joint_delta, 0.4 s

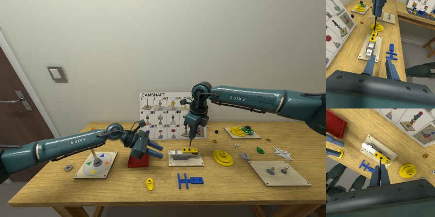R joints 104 33 -100 90 -77 86 9, 497 -137 980, 0 4 -100, 73 -69 -3, 4. L joints 74 43 -86 101 -58 41 -55, 457 8 924, 0 -85 -53, -100 0 0, 30. Torso joints 356. Base. Camera 121 -1 1313, 89 -1 -46, -1 -100 0

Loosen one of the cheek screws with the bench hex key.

R500484490486497503591496 B500500500
